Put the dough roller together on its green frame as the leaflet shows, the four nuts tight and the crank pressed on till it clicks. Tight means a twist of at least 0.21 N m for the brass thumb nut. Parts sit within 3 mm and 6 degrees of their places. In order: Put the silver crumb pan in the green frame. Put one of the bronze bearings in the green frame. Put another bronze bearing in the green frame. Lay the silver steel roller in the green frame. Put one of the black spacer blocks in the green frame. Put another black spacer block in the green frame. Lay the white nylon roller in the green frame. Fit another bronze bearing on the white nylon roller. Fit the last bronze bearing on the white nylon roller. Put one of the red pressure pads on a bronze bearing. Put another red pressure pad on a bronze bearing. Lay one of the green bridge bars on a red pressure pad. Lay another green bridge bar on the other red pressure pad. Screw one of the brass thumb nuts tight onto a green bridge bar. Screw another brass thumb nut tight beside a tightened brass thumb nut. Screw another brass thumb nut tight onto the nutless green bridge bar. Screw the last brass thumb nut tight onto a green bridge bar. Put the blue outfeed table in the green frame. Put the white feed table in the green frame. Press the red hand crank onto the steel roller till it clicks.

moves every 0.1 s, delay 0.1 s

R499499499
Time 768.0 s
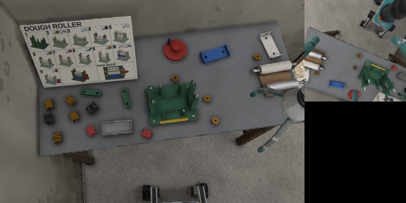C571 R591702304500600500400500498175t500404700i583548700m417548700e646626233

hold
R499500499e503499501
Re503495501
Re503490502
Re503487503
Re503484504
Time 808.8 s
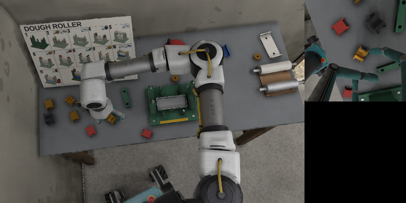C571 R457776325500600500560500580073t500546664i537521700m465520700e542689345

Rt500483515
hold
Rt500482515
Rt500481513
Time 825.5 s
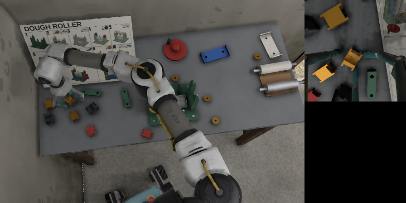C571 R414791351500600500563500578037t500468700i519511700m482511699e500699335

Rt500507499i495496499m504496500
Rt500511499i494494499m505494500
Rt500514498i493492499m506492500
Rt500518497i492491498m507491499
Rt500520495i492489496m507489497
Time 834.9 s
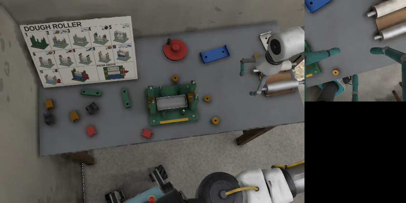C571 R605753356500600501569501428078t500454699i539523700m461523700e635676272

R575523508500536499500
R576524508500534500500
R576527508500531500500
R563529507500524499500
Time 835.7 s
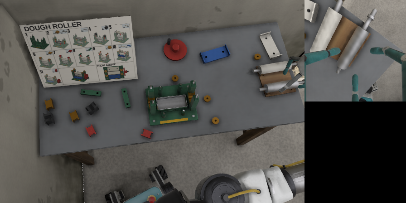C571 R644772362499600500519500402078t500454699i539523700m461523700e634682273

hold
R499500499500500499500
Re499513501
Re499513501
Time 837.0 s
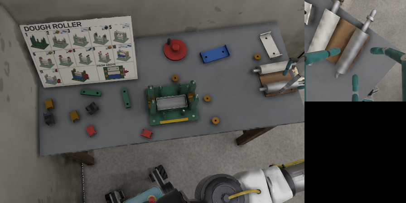C571 R644774362500600500518500402078t500454699i539523700m461523700e634682274

R498520499
R499529499
R500530499
R499525499
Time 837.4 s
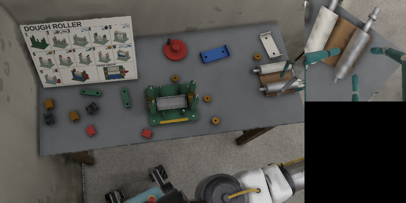C571 R644782362500600500518500402078t500454699i539523700m461523700e633683276

R499518499
R499510498
R499504498
Re500512499
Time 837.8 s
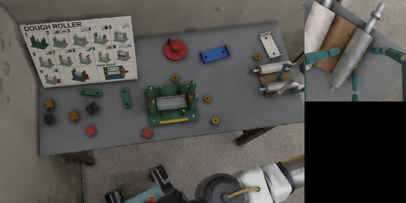C571 R644788362500600500518500402078t500454699i539523700m461523700e633683278

Re500512499
Re500512499
Re500512499
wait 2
Rt500515500i485492500m515491500
hold
Ri486492500m515492500
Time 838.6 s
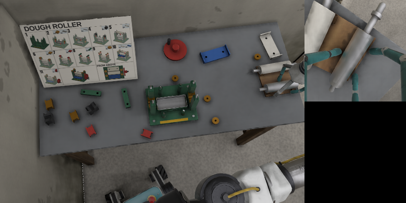C571 R644788362500600500518500402055t500465700i529517700m472516700e633683278

Rt500507500i489493500m511494500
Rt500509499i490494500m513492499
Rt500512498i487490498m513491498
Rt500514497i486488497
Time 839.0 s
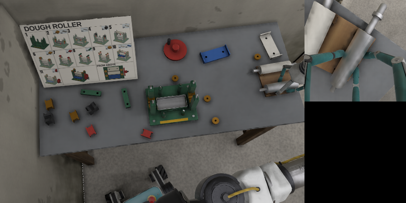C571 R644788362500600500518500402040t500466700i518513701m483513701e633683278

Rt500517496i486485495
Rt500520495i488484494
Rt500522495i492482494
hold
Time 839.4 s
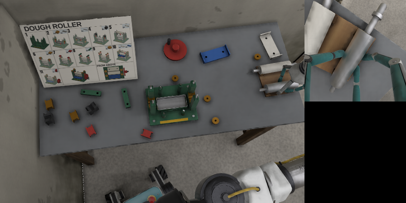C571 R644788362500600500518500402036t500466700i515512700m485513700e633683278

hold
hold
hold
R498497498
R498496498
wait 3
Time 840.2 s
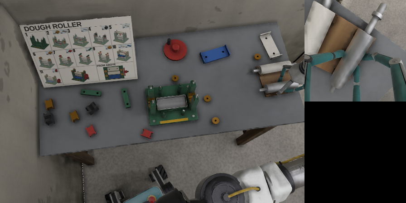C571 R644788362500600500518500402036t500466700i515512700m485513700e633683278

R498485498
R494473497
R482458496
R467449494
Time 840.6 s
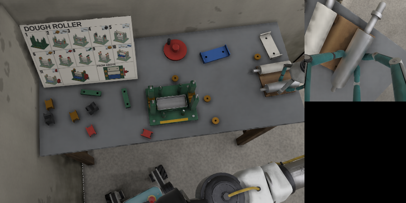C571 R642781362500600500518500402036t500467700i516512700m486514700e634682275

R449450494501501500500e503497490
R436456492500501500500e502500493
R427462488
R424465484
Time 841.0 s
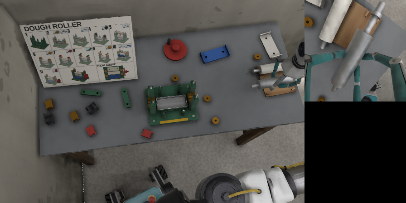C571 R622767360501600500518500402036t500467700i516512700m486514700e635681271

R424466482500501501500
R426467483e497500511
R426468485499502501500e496503516
R426470487
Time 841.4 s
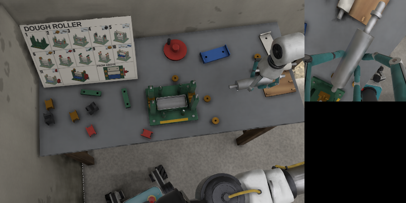C571 R594755354500600500516500401036t500467700i515512700m486514700e634680273

R426470488
R427471487500501501500
R426469486500501501500
R425468486500501501500
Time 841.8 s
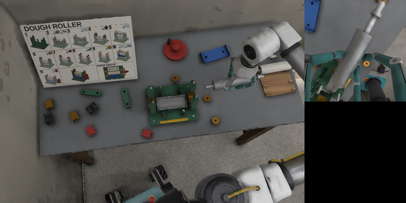C571 R572747350500600500515500401036t500467700i515512700m486514700e631680284

R424467487
R423468487500501501500
R422471488
R423476488500501500500
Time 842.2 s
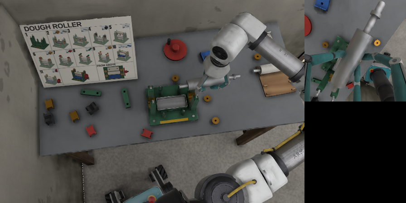C571 R545737347500600500514500401036t500467700i515512700m486514700e621678303

R430493488
R441512488
R462527490e482501520
R480532493e493502507
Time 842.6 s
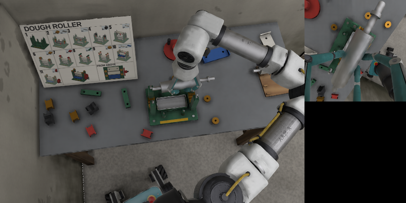C571 R524740343501600500513500401035t500467700i515512700m486514700e608678318

R494528496e502502498
R500522497
R501512499
R501504498500500501500
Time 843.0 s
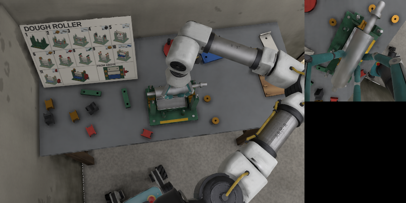C571 R523749343500600500513500401035t500467700i515512700m486514700e608679319

hold
hold
hold
hold
hold
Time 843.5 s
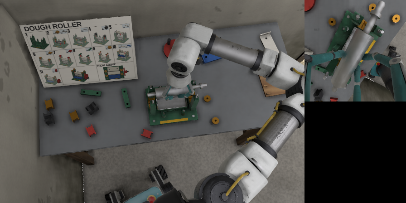C571 R523749343499600499513500401035t500467700i515512700m486514700e608679318

hold
R500497498
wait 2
R500511500501503501500
R501524501500504502500
R501536500500504502500
R501538498
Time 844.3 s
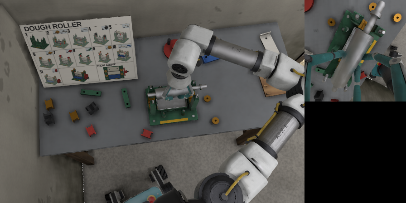C571 R523755343498600499510500401035t500467700i515512700m486514700e609681317

R500538497
R500535497
R500530498
R500523498
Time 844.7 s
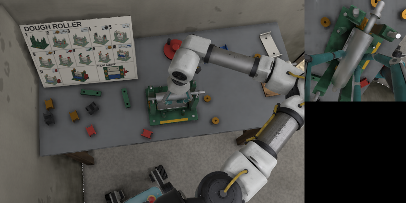C571 R524769343497600499509499400035t500467700i515512700m486514700e609684317

R499517499
R499513499
hold
R500502498
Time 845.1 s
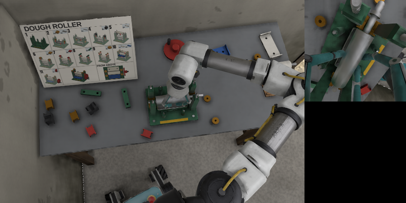C571 R523776343497600499509499400035t500467700i515512700m486514700e608686318

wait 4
R499497499
hold
hold
hold
Rt500485500i507504500m493504500
Rt500483500i512507500m487507500
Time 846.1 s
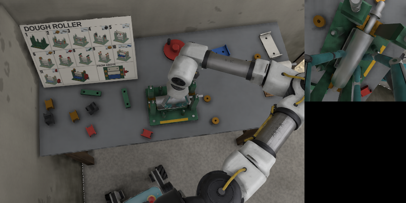C571 R523777343497600499509500400035t500467700i515512700m486514700e608686318

Rt500482500
R499500498t500490499i508505500m494503500
Rt500501500i499498500m501497500
Rt500506500i497496500m503494500
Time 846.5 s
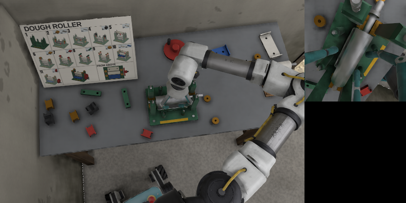C571 R523776343497600500509500400066t500447700i527519700m474520700e608686318

R500499499t500507500i496495500m502495499
Rm501497499
Rt500502500
Rm500499500
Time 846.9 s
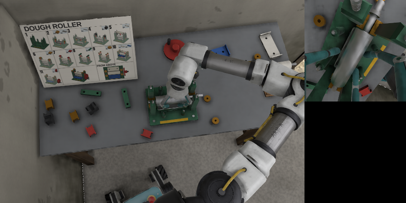C571 R523776343497600500509500400054t500454700i523514700m477515700e608686318

hold
hold
R500485499m501498500
R500469499m501497500
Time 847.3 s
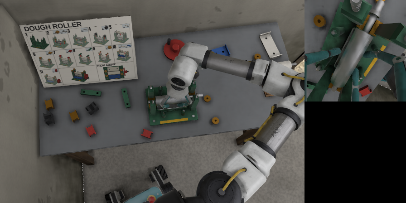C571 R523776343497600499509500400053t500455700i523514700m477514700e609686318

R499447500
R498433501m500499500e504484497
R494424501500499500500m500501500e498482502
R487424500500498500500e490483509
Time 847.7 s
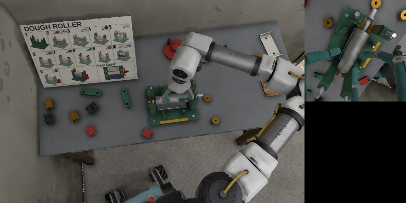C571 R523755344497600500509500400052t500455700i523513700m477512700e609681317

R467439497500494499500e475484524
R446460495500491499500e456487537
R430488493500487498500
R423508492500485499500
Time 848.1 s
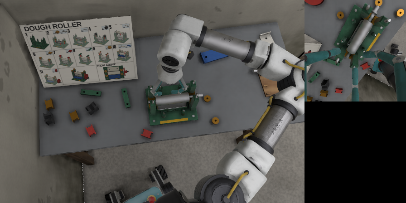C571 R508740343498600500518500402052t500455700i523513700m478513700e596676328

R422521491500484499500
R423524491500483500500
R423526490501483500500
R422526489501482500500e426509522
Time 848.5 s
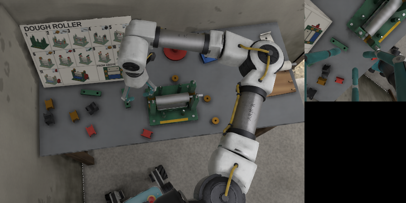C571 R482748341499600499537499407052t500455700i523513700m478513700e570679341

R421527488501483500500
R423527490501483500500
R426529492501485500500
R432533495501486500500
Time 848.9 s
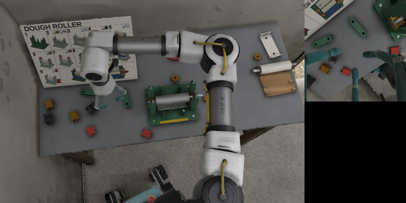C571 R455757338501600499555499417052t500455700i523513700m478513700e543683346

R445538498501490501500
R461541499501493501500
R478536500
R490528499
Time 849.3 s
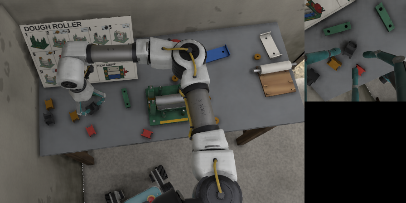C571 R439772338501600500563499423052t500455700i523513700m478513700e527690344

R497516499
hold
hold
hold
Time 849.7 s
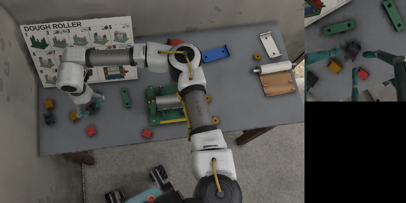C571 R438775338500600500563500423052t500455700i523513700m478513700e526692344

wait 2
R500508498
R500517498
R501524498
R500524498
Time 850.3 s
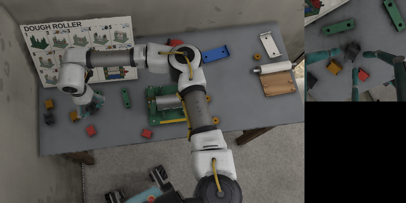C571 R439779337500600500563500423052t500455700i523513700m478513700e526694344

R501520498
R500515497
R500509498
hold
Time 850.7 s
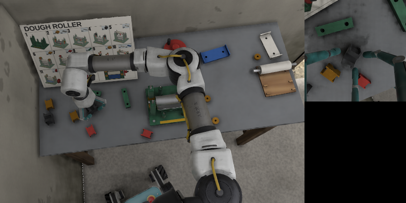C571 R439786337500600500563500423052t500455700i523513700m478513700e526697343

hold
hold
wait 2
Rt500516500i490494500m509495500
hold
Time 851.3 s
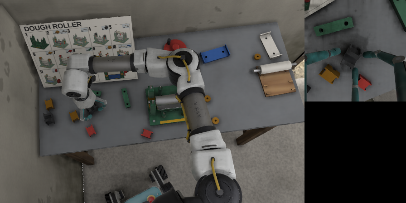C571 R439786337500600500563500423052t500456700i523513700m478513700e526698343

Rt500516500
Rt500508500
Rt500513499i497498499m503497499
Rt500516497i496496498m504495498
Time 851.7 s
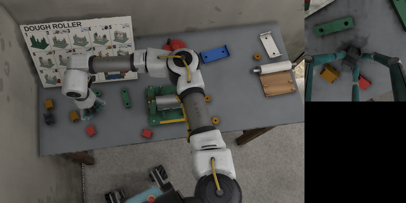C571 R439786337500600500563500423030t500471701i514510700m485510700e526698343

Rt500519496i496493497m506493498
Rt500520494i495489496m506490497
Ri495485496m507486496
Rt500518494i494482495m507482495
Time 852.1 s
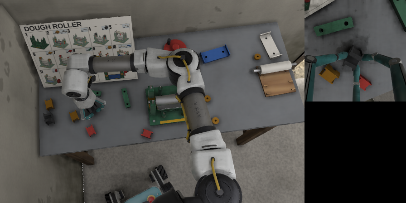C571 R439786337500600500563500423028t500475700i514512700m486512700e526698343

hold
hold
hold
R502487499500499500500
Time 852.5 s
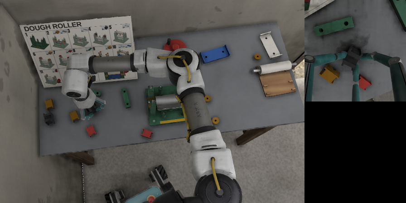C571 R439786337500600500563500423028t500472700i515508699m487509699e526698343

R506475500500498500500
R518461502500493500500
R532454503500486500500
R547450505500479500500e549472505
